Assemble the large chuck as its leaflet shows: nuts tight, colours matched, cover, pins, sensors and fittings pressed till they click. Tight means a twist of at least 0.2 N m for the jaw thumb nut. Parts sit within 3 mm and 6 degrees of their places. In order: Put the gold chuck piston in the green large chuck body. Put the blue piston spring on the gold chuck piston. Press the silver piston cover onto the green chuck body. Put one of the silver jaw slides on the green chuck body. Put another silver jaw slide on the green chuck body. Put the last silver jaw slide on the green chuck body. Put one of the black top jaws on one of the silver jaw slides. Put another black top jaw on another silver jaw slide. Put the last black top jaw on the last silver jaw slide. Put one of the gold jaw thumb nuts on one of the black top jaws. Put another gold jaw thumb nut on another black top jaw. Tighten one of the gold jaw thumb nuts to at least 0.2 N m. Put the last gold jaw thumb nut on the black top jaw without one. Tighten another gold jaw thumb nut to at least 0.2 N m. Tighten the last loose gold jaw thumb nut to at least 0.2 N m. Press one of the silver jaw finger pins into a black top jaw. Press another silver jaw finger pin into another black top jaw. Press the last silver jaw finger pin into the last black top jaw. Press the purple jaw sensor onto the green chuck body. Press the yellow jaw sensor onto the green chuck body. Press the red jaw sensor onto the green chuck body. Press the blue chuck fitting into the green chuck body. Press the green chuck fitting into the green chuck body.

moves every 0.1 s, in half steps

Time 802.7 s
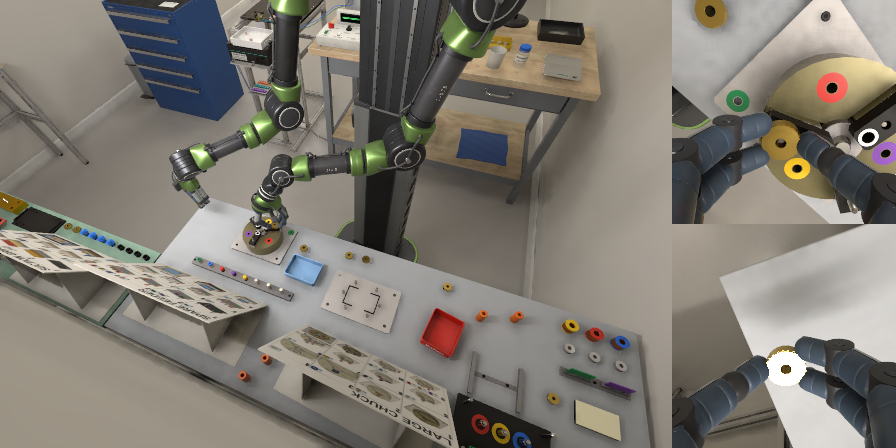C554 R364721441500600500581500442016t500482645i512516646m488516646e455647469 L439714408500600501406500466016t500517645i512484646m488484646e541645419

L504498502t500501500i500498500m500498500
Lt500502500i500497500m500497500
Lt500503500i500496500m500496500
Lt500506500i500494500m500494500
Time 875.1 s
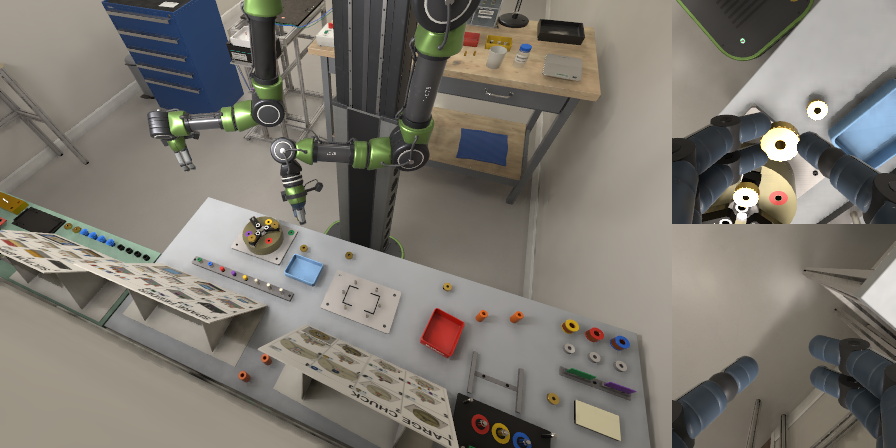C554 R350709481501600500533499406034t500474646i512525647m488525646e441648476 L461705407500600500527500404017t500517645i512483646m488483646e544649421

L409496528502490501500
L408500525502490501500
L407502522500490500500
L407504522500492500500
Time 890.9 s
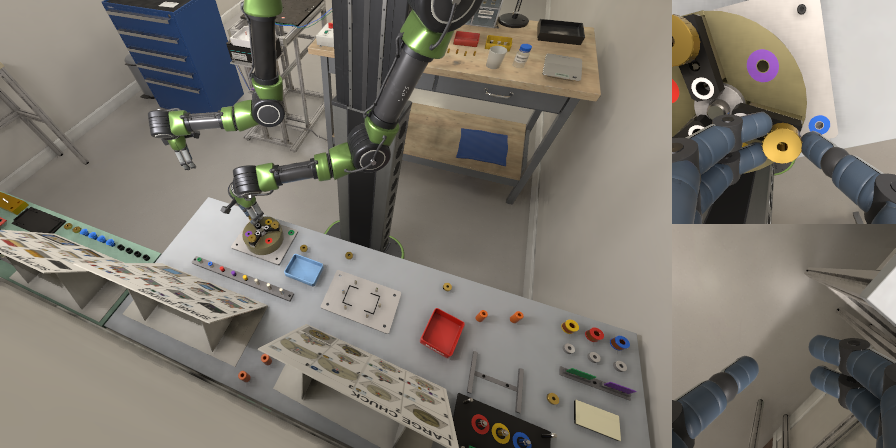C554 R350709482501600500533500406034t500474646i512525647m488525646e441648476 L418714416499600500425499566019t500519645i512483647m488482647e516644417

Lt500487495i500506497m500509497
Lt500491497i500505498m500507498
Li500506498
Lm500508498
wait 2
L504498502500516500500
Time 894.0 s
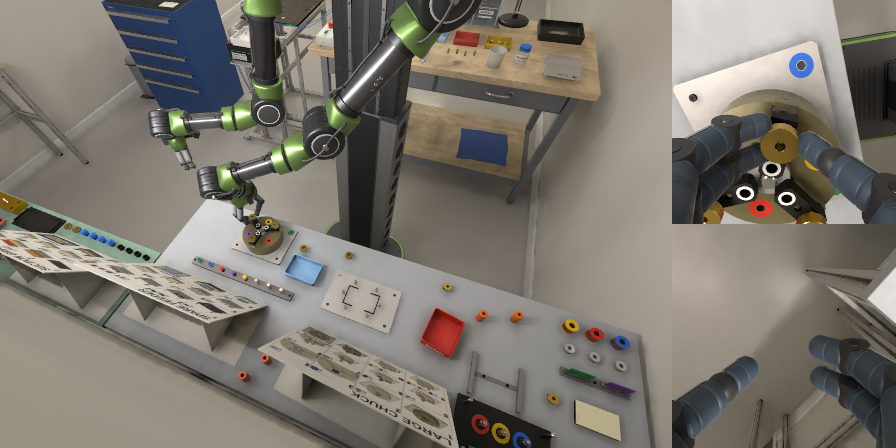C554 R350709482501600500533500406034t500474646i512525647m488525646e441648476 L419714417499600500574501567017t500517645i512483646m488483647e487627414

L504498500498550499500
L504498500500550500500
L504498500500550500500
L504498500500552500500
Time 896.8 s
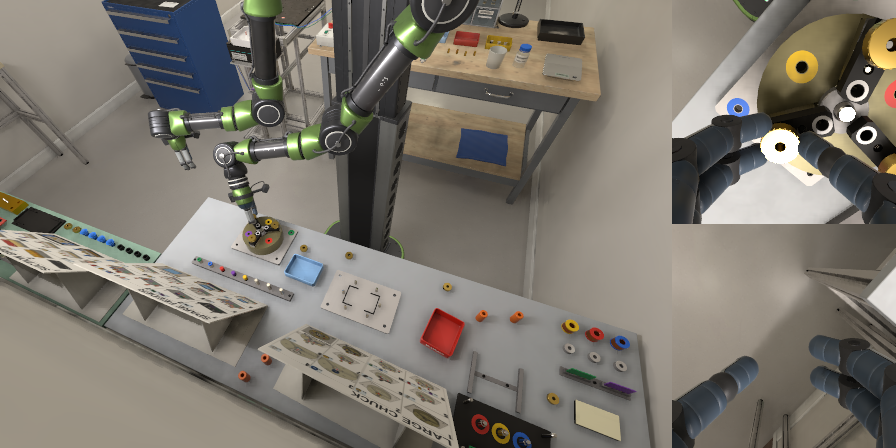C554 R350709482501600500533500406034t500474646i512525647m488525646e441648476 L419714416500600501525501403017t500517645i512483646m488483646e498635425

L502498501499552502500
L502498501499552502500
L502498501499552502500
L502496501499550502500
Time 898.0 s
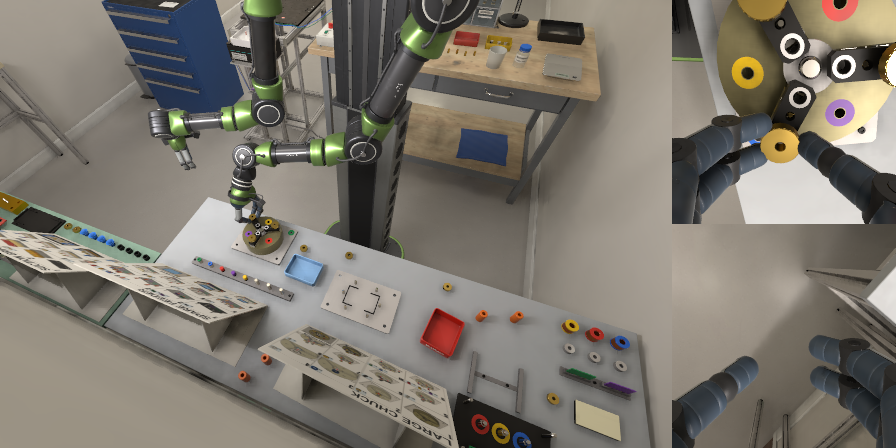C554 R350709482501600500533500406034t500474646i512525647m488525646e441648476 L419714416500600500441500419017t500517645i512483646m488483646e514643424

L503498499499550502500
L502496501502550501500
L502498501502552501500
L502496501500552500500
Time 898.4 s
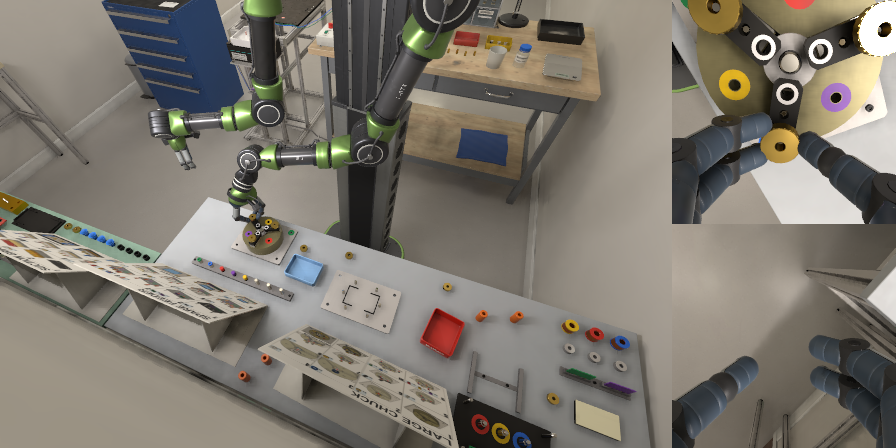C554 R350709482501600500533500406034t500474646i512525647m488525646e441648476 L419714416500600501420500440017t500517645i512483646m488483646e518644422

L502498501499552502500i500506498m500507498
L502498501499550502500
L504498502501548503500
L502498501500534500500
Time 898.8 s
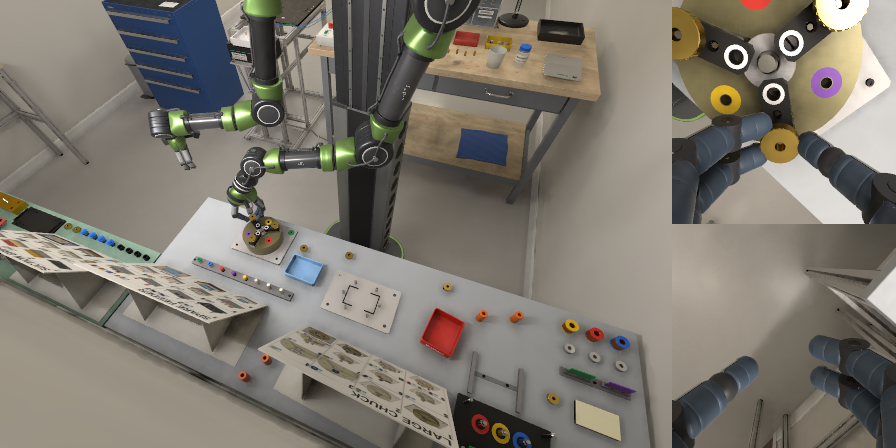C554 R350709482501600500533500406034t500474646i512525647m488525646e441648476 L418714416500600500406500466017t500517645i512484646m488483646e521645421

hold
L502496501500506500500
hold
hold
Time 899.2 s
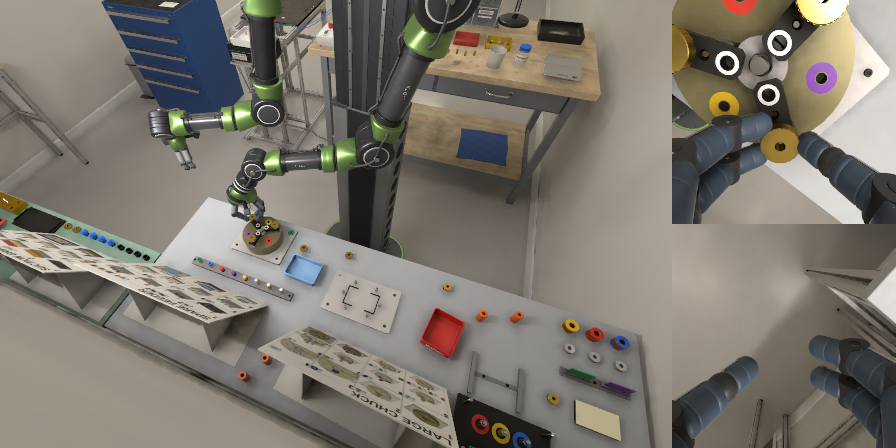C554 R350709482501600500533500406034t500474646i512525647m488525646e441648476 L418714416500600500404500473017t500517645i512484646m488483646e521645421

hold
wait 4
Lt500496499i500503499m500504499
Lt500501500i500501500m500501500
Lt500502500i500498500m500498500
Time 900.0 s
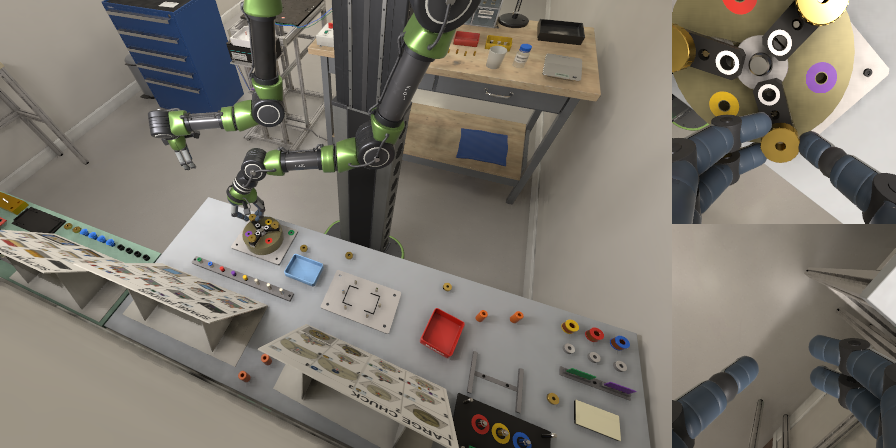C554 R350709482501600500533500406034t500474646i512525647m488525646e441648476 L418714416500600500404500473019t500518645i512483646m488482646e521645421

Lt500503500i500497500m500497500
Lt500503500i500496500m500496500
Lt500505500i500494500m500495500
Lt500505500
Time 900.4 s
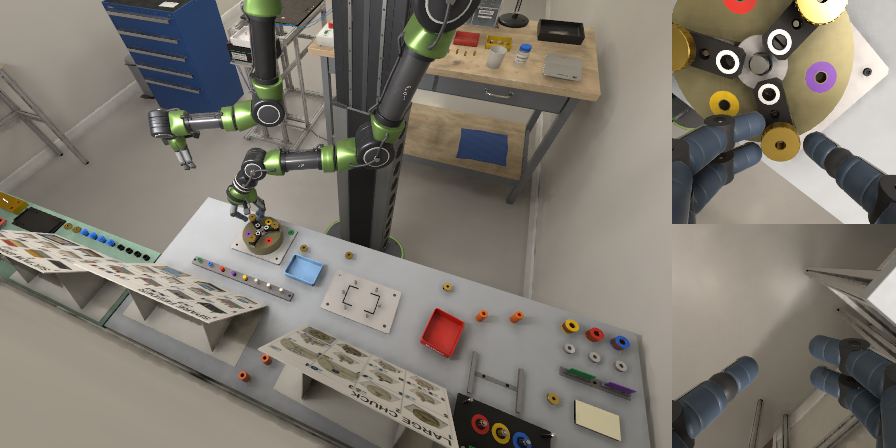C554 R350709482501600500533500406034t500474646i512525647m488525646e441648476 L418714416500600500404500473028t500523645i512478646m488477646e521645421

hold
hold
hold
L504498502500484500500
L504498500500452500500
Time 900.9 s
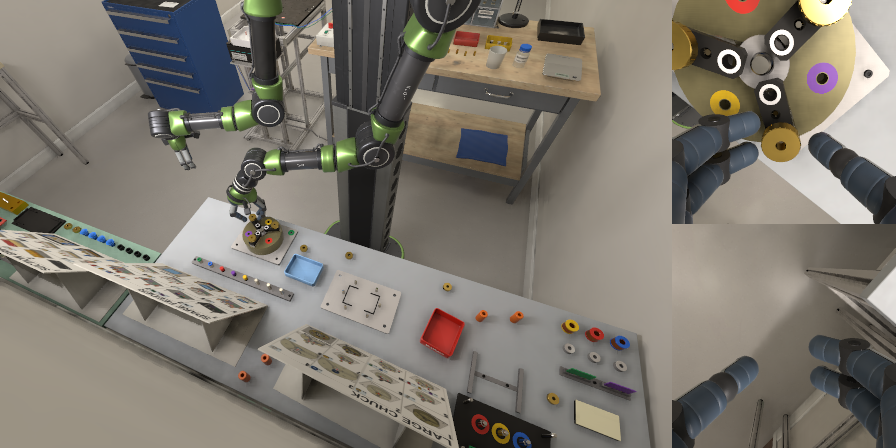C554 R350709482501600500533500406034t500474646i512525647m488525646e441648476 L418714416500600500405500469032t500525645i512476646m488476646e521645421

L504498500500422500500
L503498499500406500500
L503498499500400500500
L502498501499398502500
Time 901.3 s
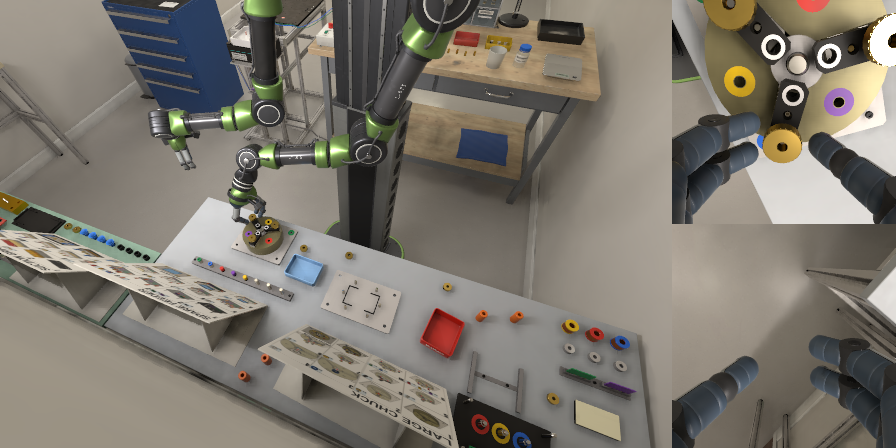C554 R350709482501600500533500406034t500474646i512525647m488525646e441648476 L419714416500600501433501426032t500525645i512476646m488476646e517644423

L502498501499396502500
L504498502500396500500
L504498500500398500500
L504498500499398497500
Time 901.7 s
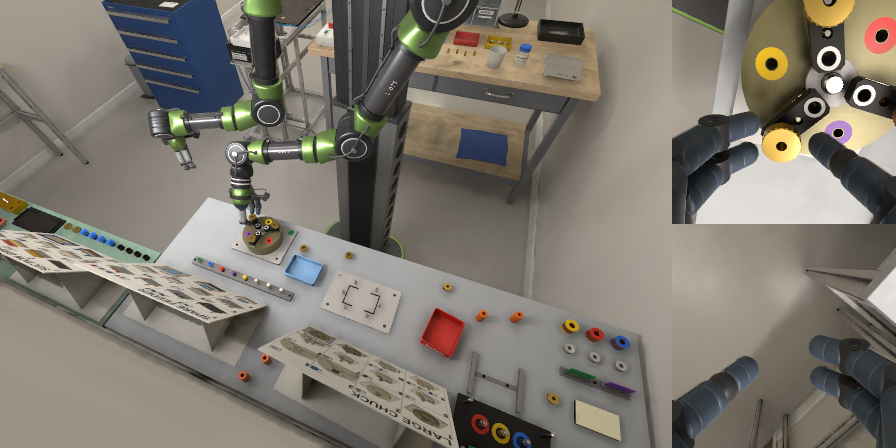C554 R350709482501600500533500406034t500474646i512525647m488525646e441648476 L419714416499600501486501401032t500525645i512476646m488476646e508640425

L504498502499398497500
L504496502501398498500
L504496502500398500500
L504498502500398500500
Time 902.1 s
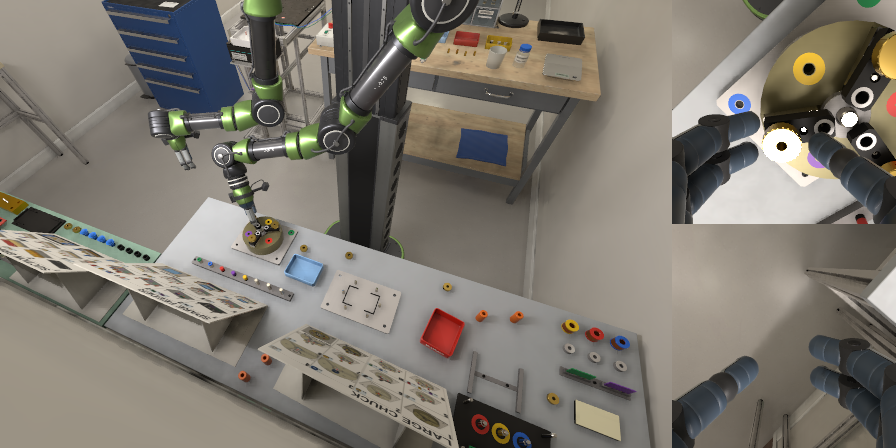C554 R350709482501600500533500406034t500474646i512525647m488525646e441648476 L419714416498600501543501410032t500525645i512476646m488476646e496634425

L504498502501398498500
L504498500501398498500
L504496500501398498500
L504496502501398498500
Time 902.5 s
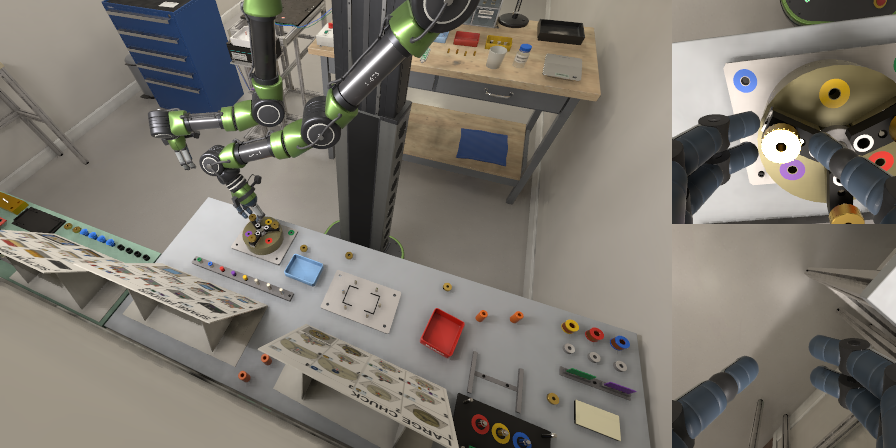C554 R350709482501600500533500406034t500474646i512525647m488525646e441648476 L419714417498600500586502449032t500525645i512476646m488476646e486627423

L504496502501398498500
L504498502501398498500
L504498500501398498500
L504496502503398499500
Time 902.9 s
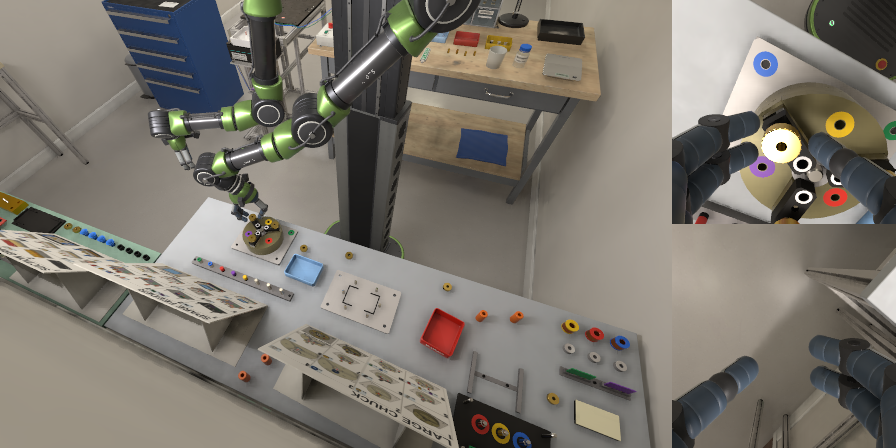C554 R350709482501600500533500406034t500474646i512525647m488525646e441648476 L419714417499600500600501506032t500525645i512476646m488476646e481622419

L504498502503398499500
L504498502502398501500
L504498502500398500500
L502498501500398500500
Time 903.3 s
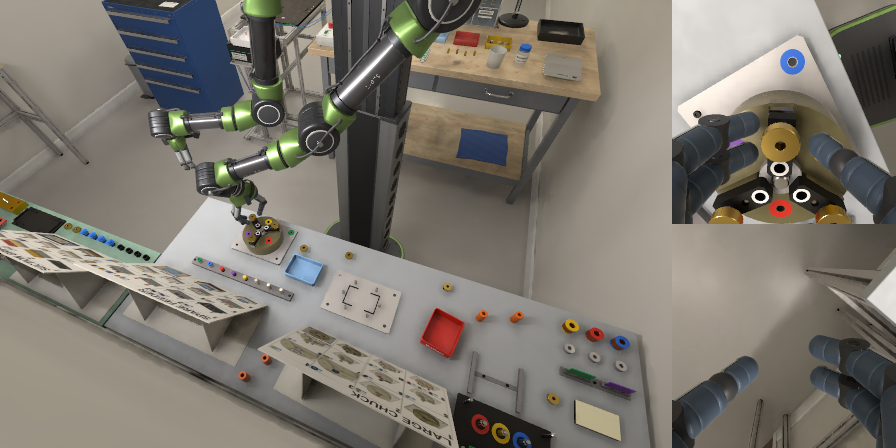C554 R350709482501600500533500406034t500474646i512525647m488525646e441648476 L419714417499600499580501560032t500525645i512476646m488476646e485625415

L502498501503398499500
L502498501502398501500
L502498501502398501500
L502498501502398501500
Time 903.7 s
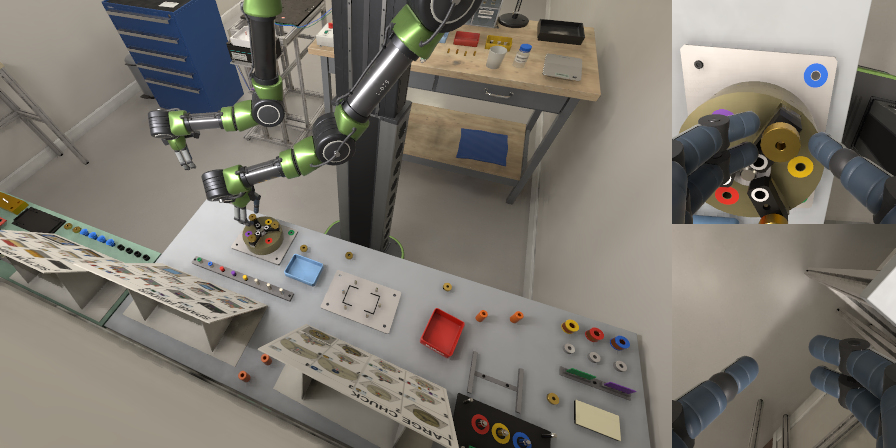C554 R350709482501600500533500406034t500474646i512525647m488525646e441648476 L418714417500600499533501594032t500525645i512476646m488476646e494632413

L502498501502396501500
L502498501502398501500
L502498501502398501500
L503498499502398501500
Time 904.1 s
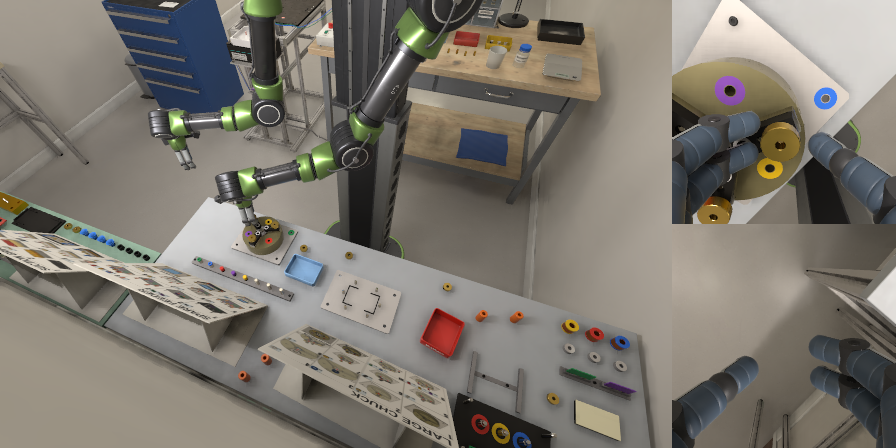C554 R350709482501600500533500406034t500474646i512525647m488525646e441648476 L418714417500600500475500597032t500525645i512476646m488476646e505639414

L503498499502398501500
L503500499500398500500
L502498501501416503500
L502498501501446503500
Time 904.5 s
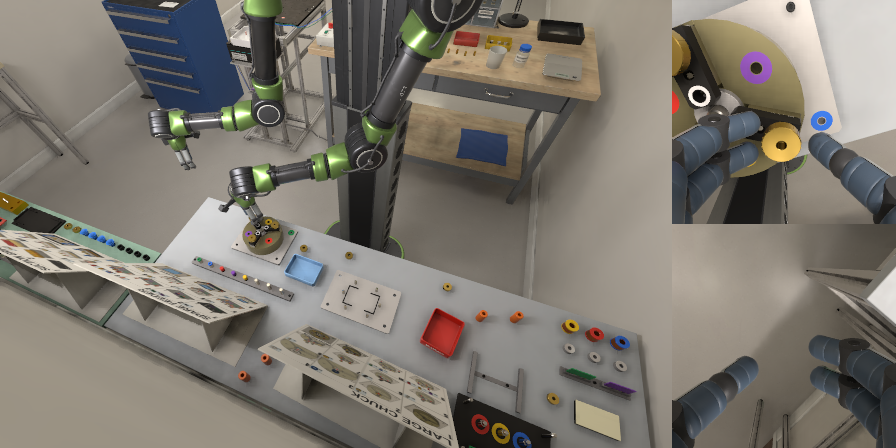C554 R350709482501600500533500406034t500474646i512525647m488525646e441648476 L418714417500600500429500570032t500525645i512476646m488476646e514643416

hold
L502498501
hold
hold
hold
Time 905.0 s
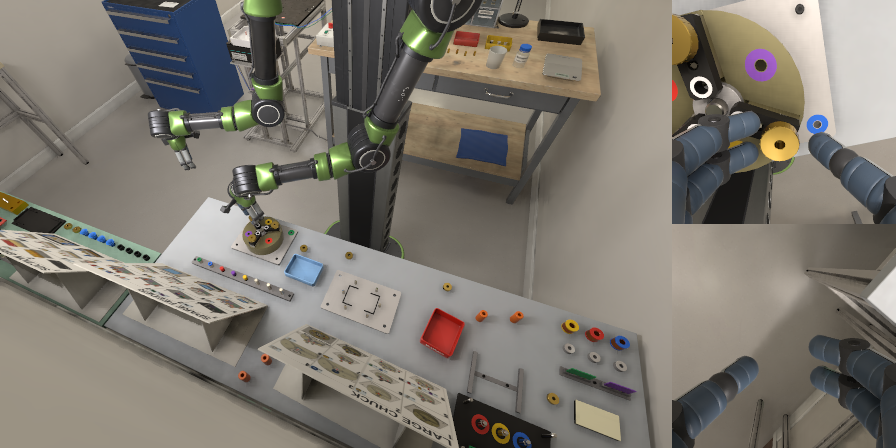C554 R350709482501600500533500406034t500474646i512525647m488525646e441648476 L418714417499600501424499565032t500525645i512476646m488476646e516644417

hold
hold
L504502500
hold
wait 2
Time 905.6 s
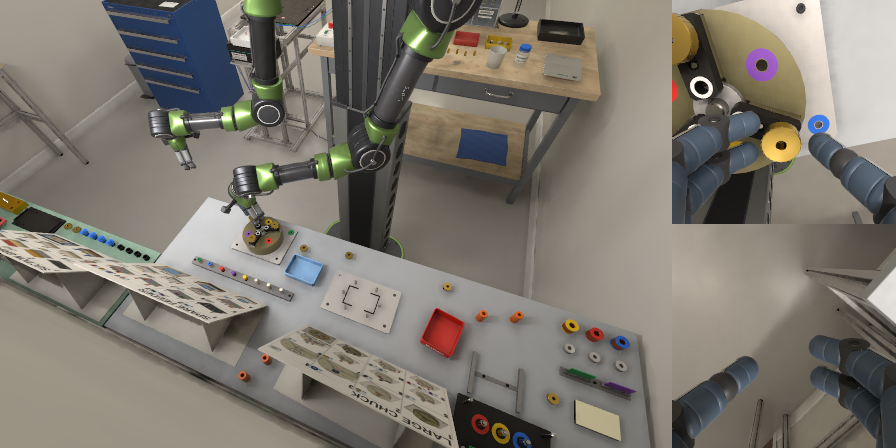C554 R350709482501600500533500406034t500474646i512525647m488525646e441648476 L418714417499600501424499565032t500525645i512476646m488476646e517644417

hold
Lt500499500m500501500
Lt500495499i500503500m500504499
Lt500499500i500500501m500501500
Lt500495498i500504499m500504499
Lt500500501i500502500m500501500
Lt500497500i500503500m500502500
Lt500493498i500505499m500505499
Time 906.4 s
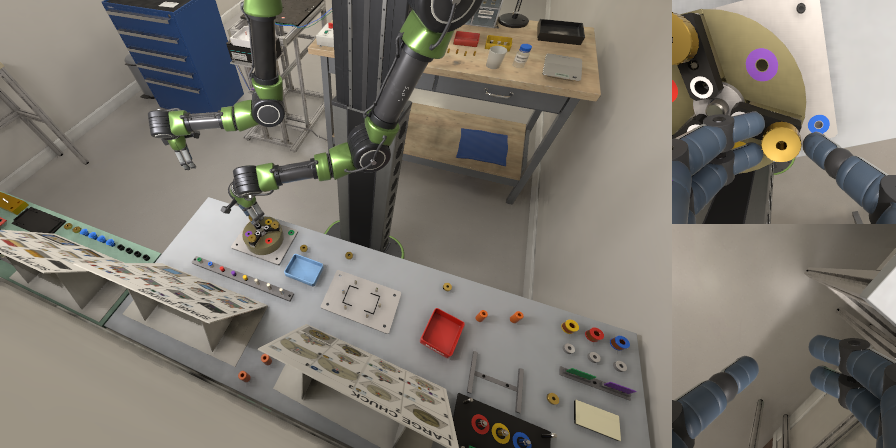C554 R350709482501600500533500406034t500474646i512525647m488525646e441648476 L418714417499600501424499565025t500521645i512479646m488479646e517644417

Lt500501501i500500501m500500501
hold
Lt500505502i500498501m500497501
Lt500502500i500499500
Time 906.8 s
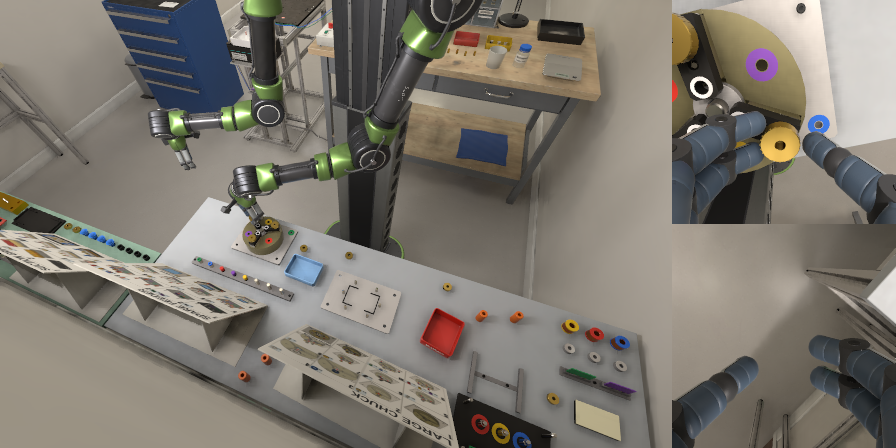C554 R350709482501600500533500406034t500474646i512525647m488525646e441648476 L418714417499600501424499565026t500522646i512479647m488479647e517644417

Lm500499500
Lt500495500i500505500m500505500
Lt500495500
Lt500495500i500506500m500505500
Lt500494500i500501500m500506500
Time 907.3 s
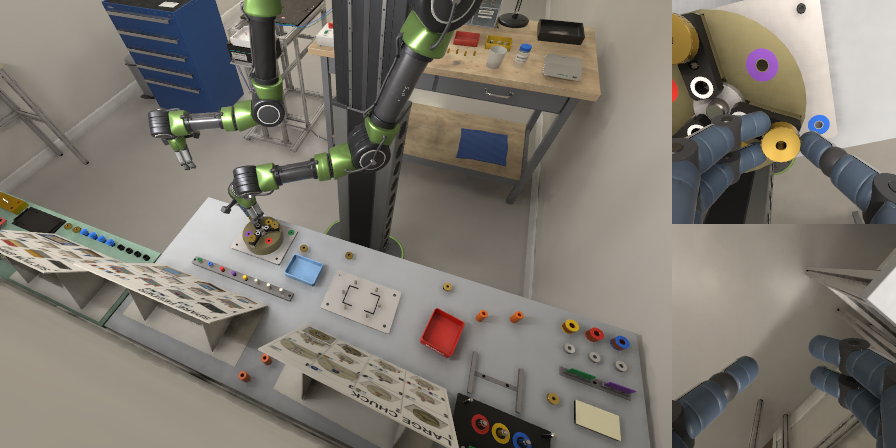C554 R350709482501600500533500406034t500474646i512525647m488525646e441648476 L418714417499600501424499565019t500518646i512482647m488482647e517644417

Lt500496499i500503499m500503499
Lt500492496i500507497m500506497
Lt500488494i500511496m500510496
Lt500487495i500511496m500510496
L502496501
hold
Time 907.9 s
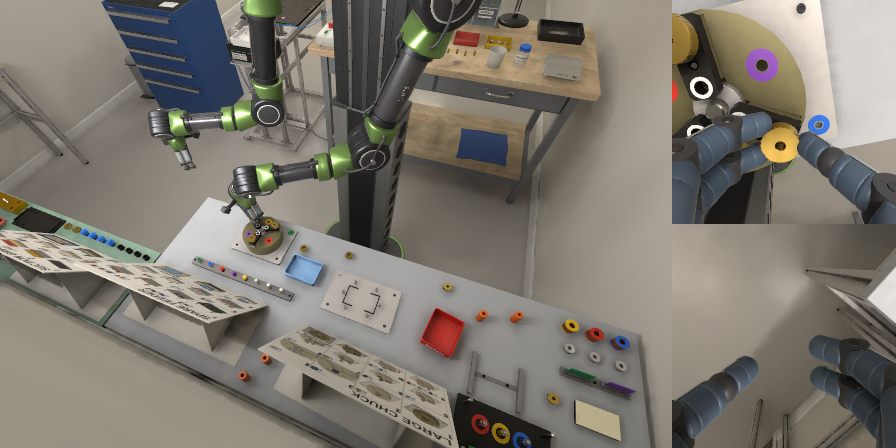C554 R350709482501600500533500406034t500474646i512525647m488525646e441648476 L418714417499600501424499565016t500517645i512483647m488483646e517644417

hold
Lm500510496
hold
L502496501
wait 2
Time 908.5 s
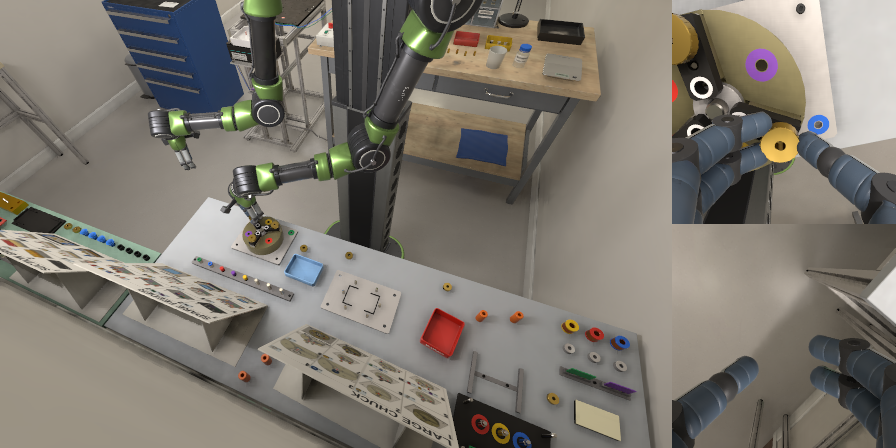C554 R350709482501600500533500406034t500474646i512525647m488525646e441648476 L418714417499600501424499565016t500517645i512483647m488483646e517644417

L502496501500516500500
L504496502500534500500
L504496502500546500500
L502496501500550500500
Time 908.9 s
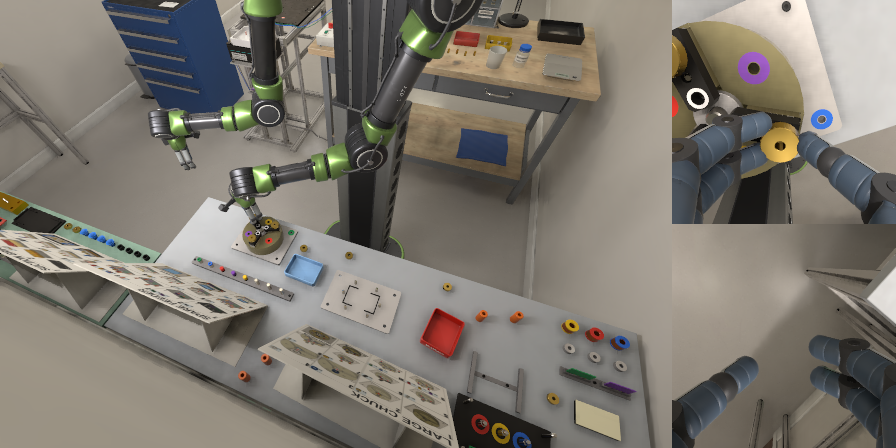C554 R350709482501600500533500406034t500474646i512525647m488525646e441648476 L418714417499600500437499578016t500517645i512483647m488483646e514643416

L502498501500550500500
L504498502500552500500
L504498502500552500500
L504496502500552500500
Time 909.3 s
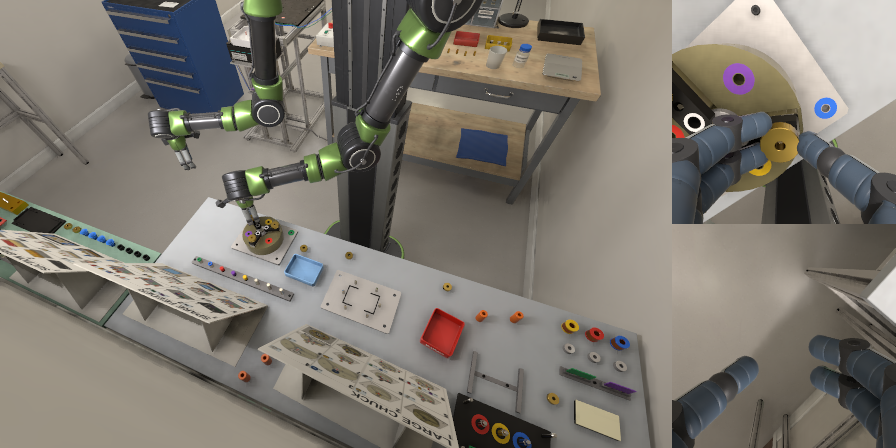C554 R350709482501600500533500406034t500474646i512525647m488525646e441648476 L418714417500600500463500593016t500516645i512483647m488483646e510641415

L502496501500550500500
L504496502500550500500
L502496501500550500500
L504496502500552500500
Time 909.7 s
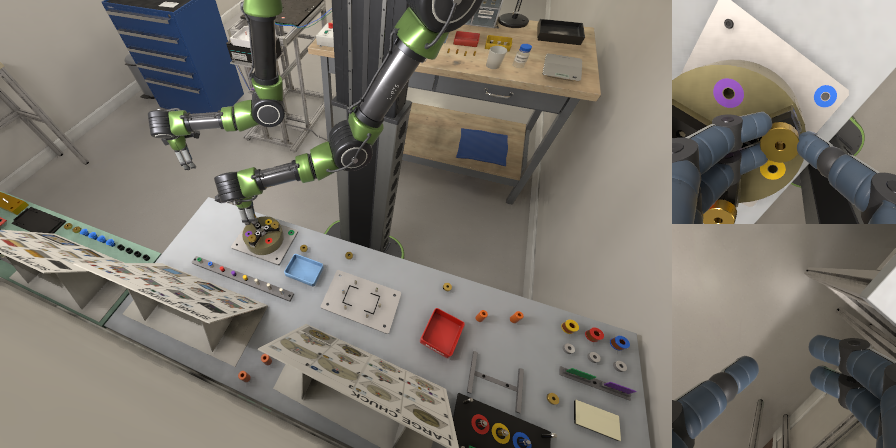C554 R350709482501600500533500406034t500474646i512525647m488525646e441648476 L418714417499600500491500600016t500516645i512483647m488483646e504638414

L504496502500552500500
L504498502500552500500
L504498502500550500500
L504496502500550500500
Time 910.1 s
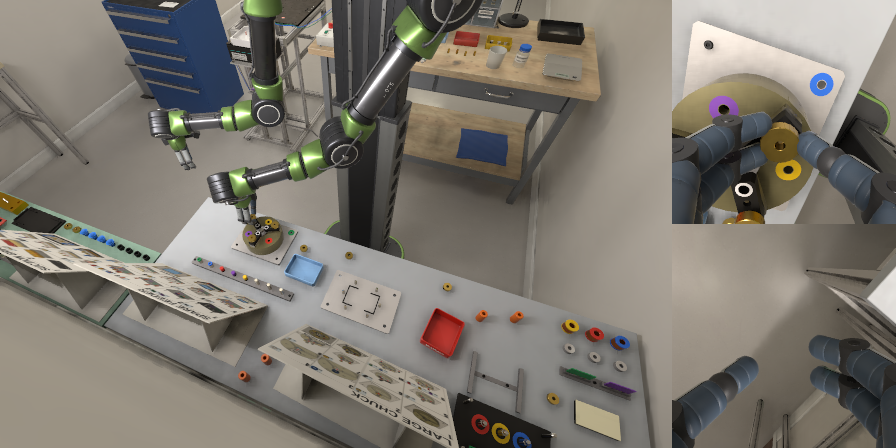C554 R350709482501600500533500406034t500474646i512525647m488525646e441648476 L418714417499600500521500598016t500516645i512483647m488483646e498635413

L504496502500550500500
L504496502500552500500
L504496502498552499500
L504496502498550499500
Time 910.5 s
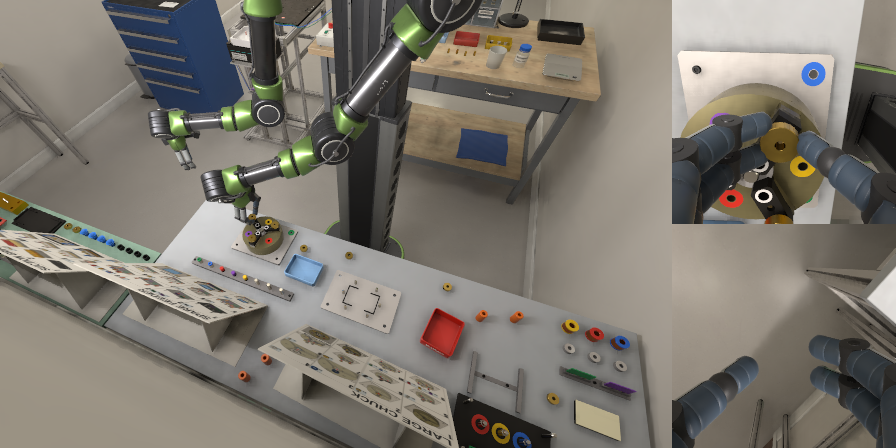C554 R350709482501600500533500406034t500474646i512525647m488525646e441648476 L419714417499600500548500588016t500516645i512483647m488483646e493631413

L504496500500550500500
L504496500500550500500
L504498500500552500500
L504498500500552500500
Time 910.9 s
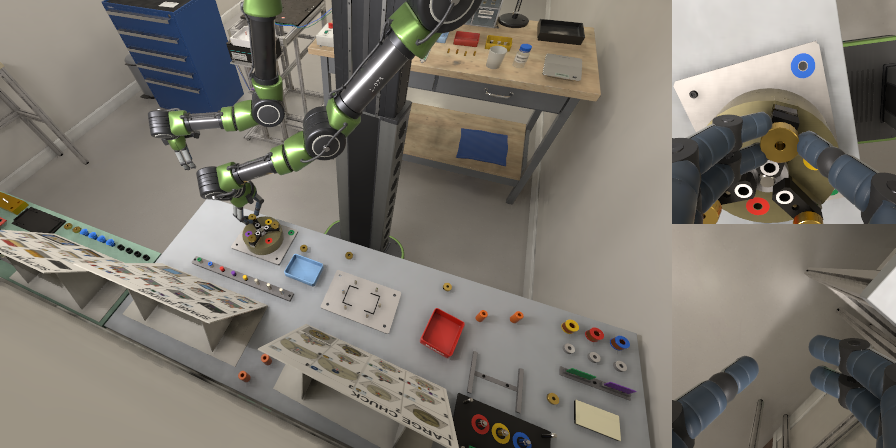C554 R350709482501600500533500406034t500474646i512525647m488525646e441648476 L419714417499600501571500570016t500516645i512483647m488483646e488628414

L504498502500552500500
L504496502498550499500
L504496502497550501500
L504496500497550501500
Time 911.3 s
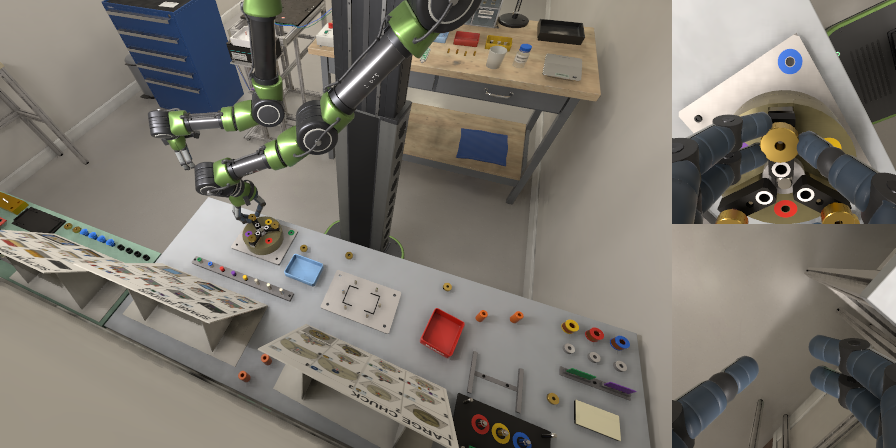C554 R350709482501600500533500406034t500474646i512525647m488525646e441648476 L419714417499600500589501546016t500516645i512483647m488483646e483624415

L504496500500552500500
L504496500500552500500
L503496499500552500500
L504496500500550500500
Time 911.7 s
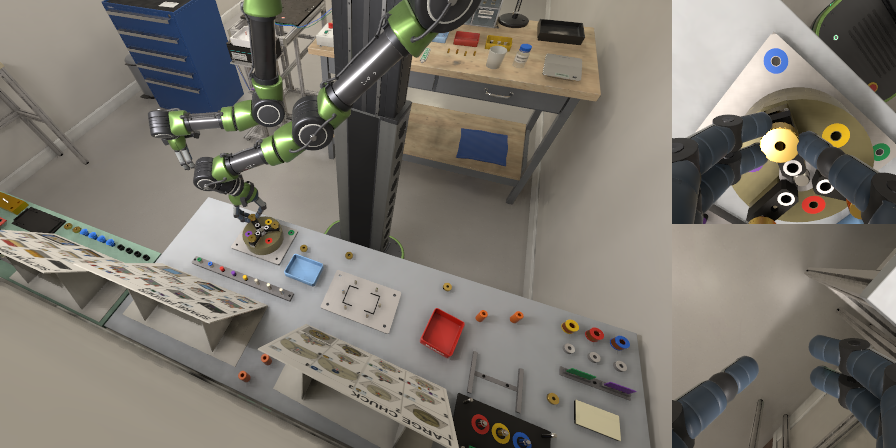C554 R350709482501600500533500406034t500474646i512525647m488525646e441648476 L419714417499600501598501518016t500516645i512483647m488483646e481622417

L504496500500550500500
L504496500497550501500
L504496502497550501500
L504498502497552501500
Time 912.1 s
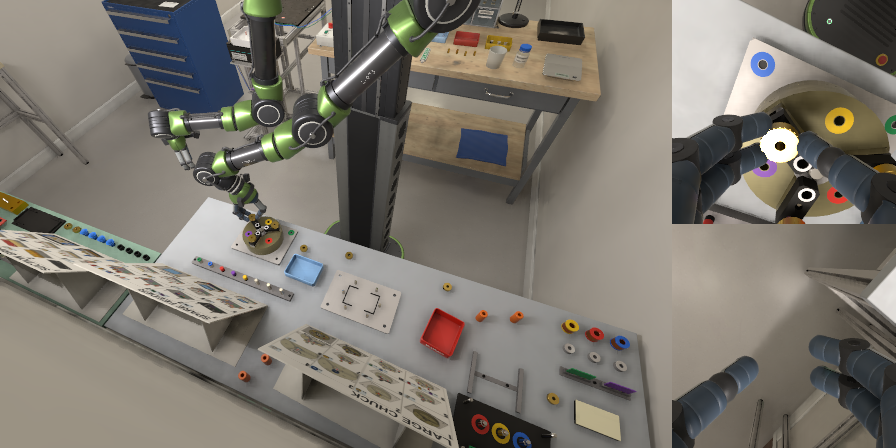C554 R350709482501600500533500406034t500474646i512525647m488525646e441648476 L419714417499600500599501489016t500516645i512484647m488483646e481622420

L504498502500552500500
L503498499500552500500
L503498499500550500500
L503498499499550502500
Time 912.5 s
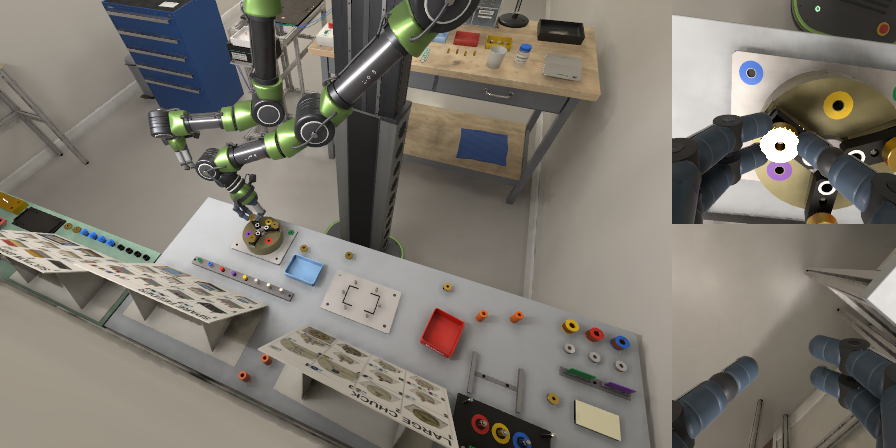C554 R350709482501600500533500406034t500474646i512525647m488525646e441648476 L419714416500600501592501461016t500516645i512484647m488483646e483624422

L503496499499550502500
L503496499499552502500
L502496501497552501500
L502496501497552501500
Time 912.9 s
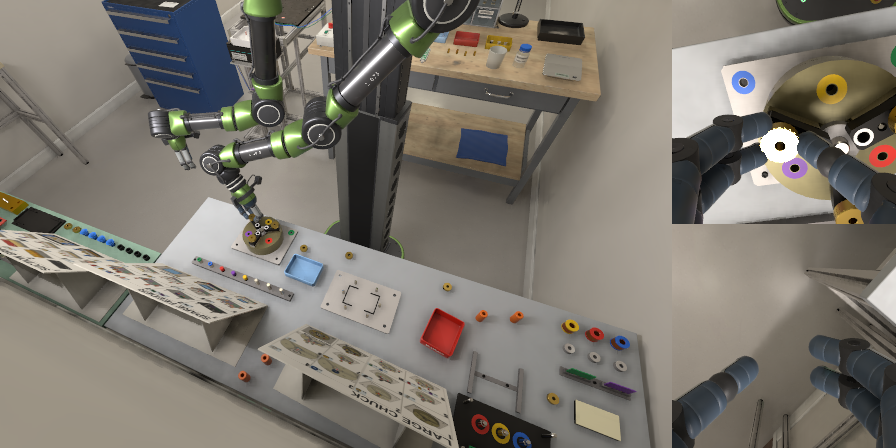C554 R350709482501600500533500406034t500474646i512525647m488525646e441648476 L419714416499600501576501435016t500517645i512484647m488483646e487627424

L502498501497550501500
L503498499500550500500
L503498499500550500500
L503496499500550500500
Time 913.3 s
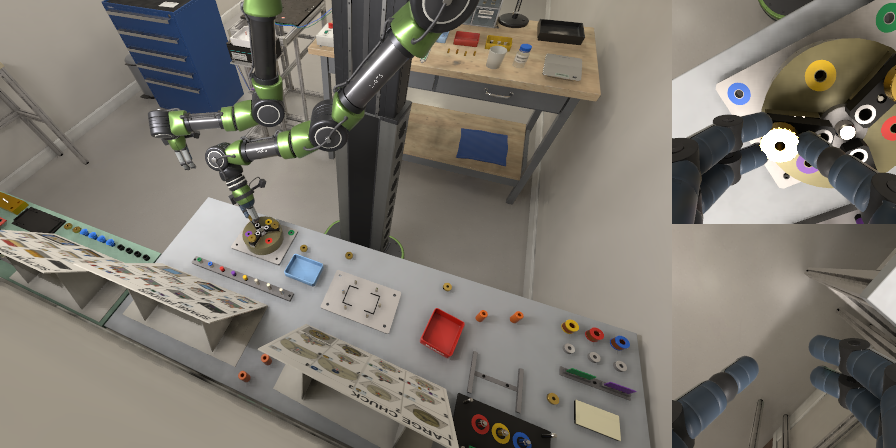C554 R350709482501600500533500406034t500474646i512525647m488525646e441648476 L419714416500600501555501416016t500516645i512484647m488483646e491631425

L503496499499552502500
L503498499499552502500
L503498499499552502500
L502498501499550502500
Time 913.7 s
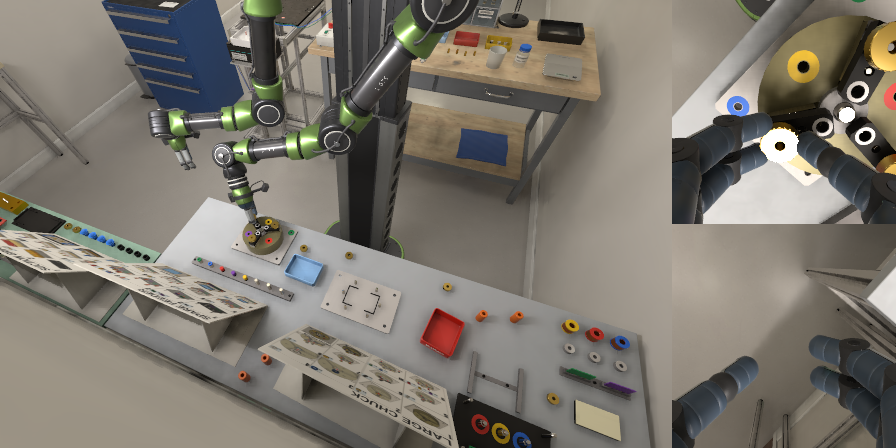C554 R350709482501600500533500406034t500474646i512525647m488525646e441648476 L419714416500600501528501404016t500516645i512484647m488483646e497634425

L502498501499550502500
L502498501499550502500
L502498501499552502500
L502498501499552502500
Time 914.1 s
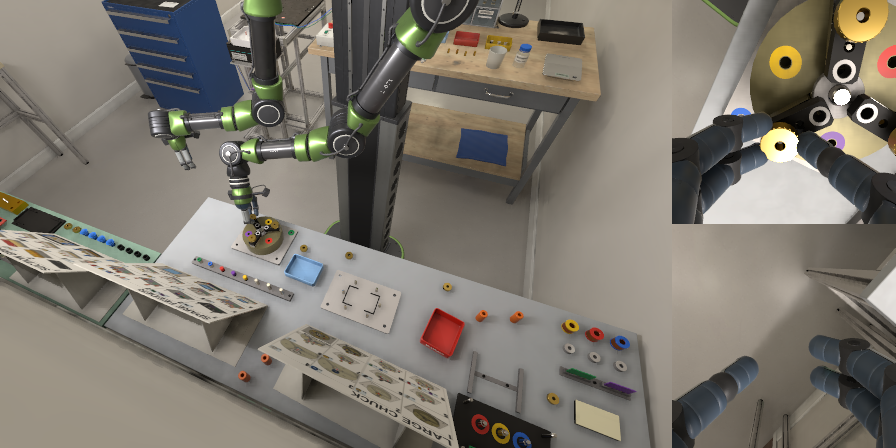C554 R350709482501600500533500406034t500474646i512525647m488525646e441648476 L419714416499600501499501400016t500516645i512484647m488483646e503638425

L502498501500550500500
L502498501500550500500
L502498501499550502500
L502498501499552502500
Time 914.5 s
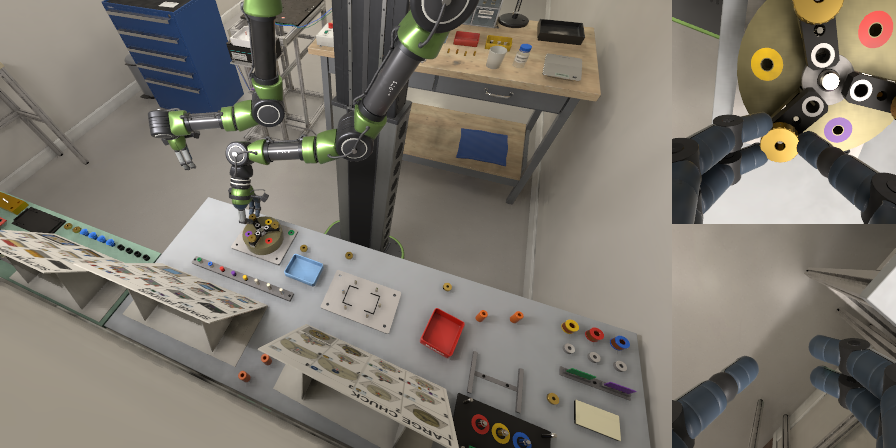C554 R350709482501600500533500406034t500474646i512525647m488525646e441648476 L419714416500600501470501405016t500516645i512484647m488483646e508640425

L502496501499552502500
L502496501499552502500
L502496501499550502500
L502496501499550502500
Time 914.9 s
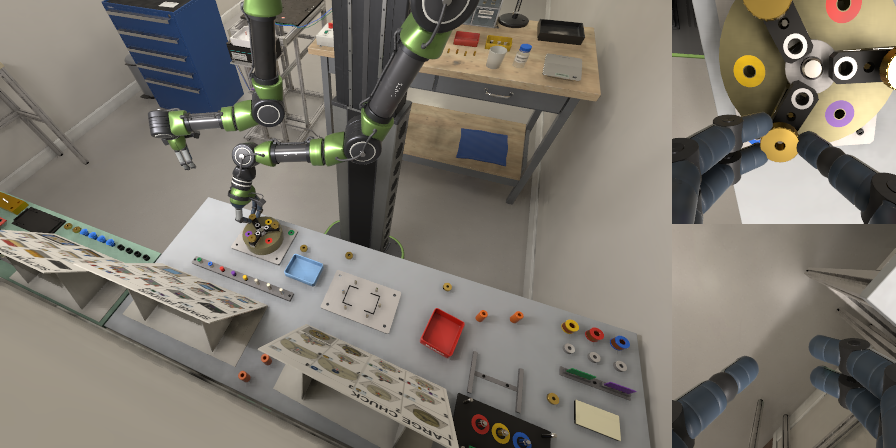C554 R350709482501600500533500406034t500474646i512525647m488525646e441648476 L419714416500600500443500418016t500516645i512484647m488483646e513643424

L502496501500550500500
L503498499500550500500
L502498501499550502500
L502498501499552502500
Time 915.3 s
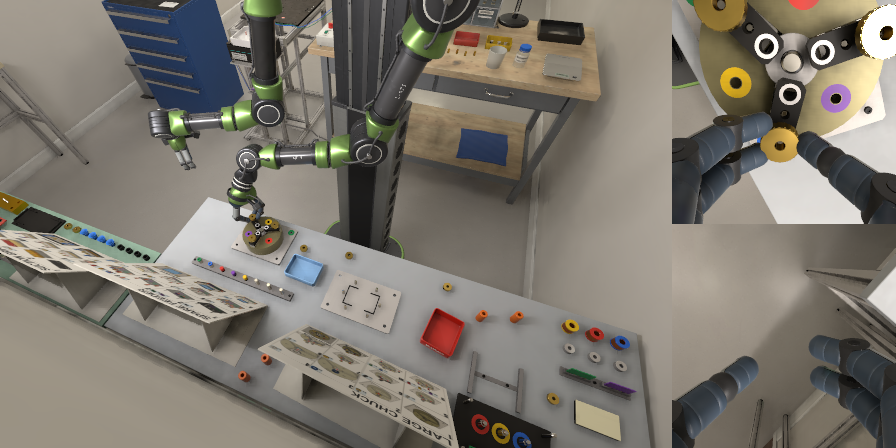C554 R350709482501600500533500406034t500474646i512525647m488525646e441648476 L419714416500600500422500437016t500516645i512484647m488483646e517644423

L502498501499552502500
L502496501502552501500
L502498501502550501500
L502498501501548503500
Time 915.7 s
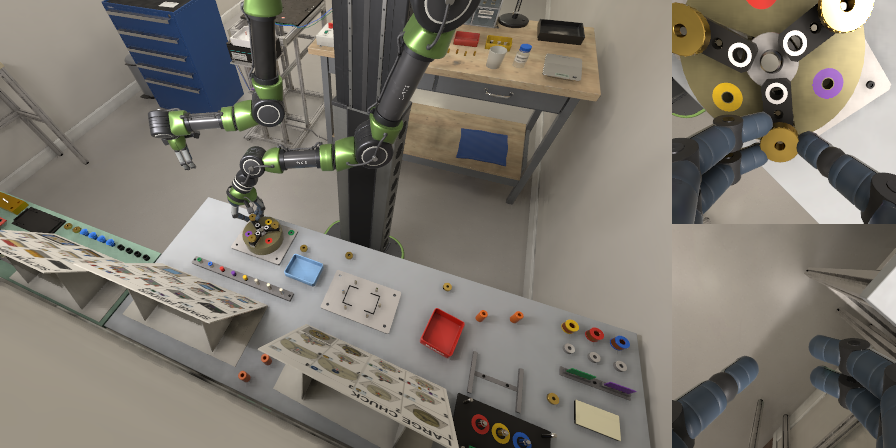C554 R350709482501600500533500406034t500474646i512525647m488525646e441648476 L418714416500600501407500463016t500516645i512484647m488483646e520645422

L502498501499534502500
hold
hold
hold
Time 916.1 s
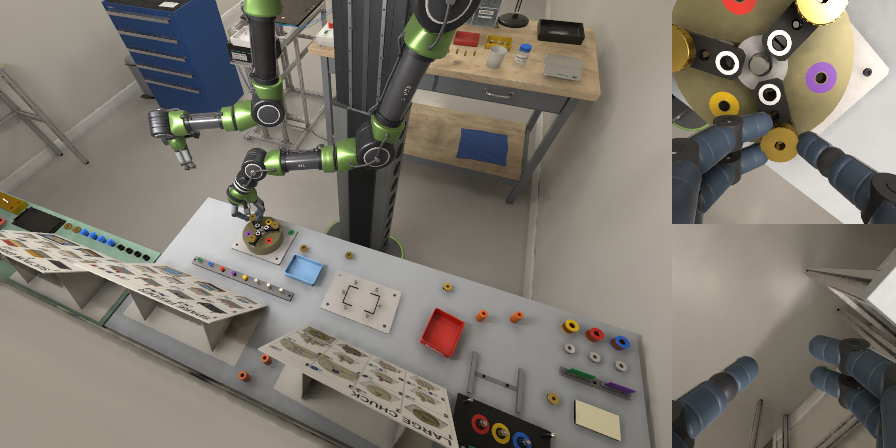C554 R350709482501600500533500406034t500474646i512525647m488525646e441648476 L418714416500600500404500474016t500516645i512484647m488483646e521645421

hold
Lt500492497i500508497m500508498
Lt500497499i500503499m500503499
Lt500501500i500499500m500499500
Lt500502500i500498500m500498500
Lt500503500i500497500m500497500
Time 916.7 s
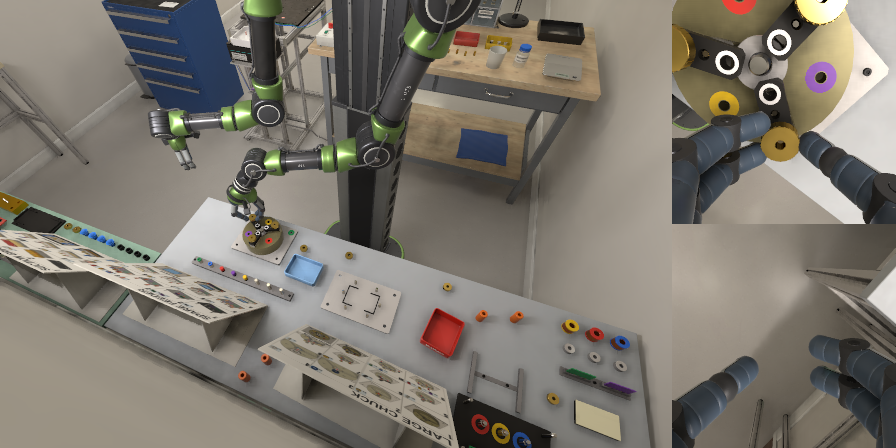C554 R350709482501600500533500406034t500474646i512525647m488525646e441648476 L418714416500600500404500473020t500519645i512482647m488481647e521645421

Lt500504500i500496500m500496500
Lt500506500i500494500m500494500
Lm500496500
hold
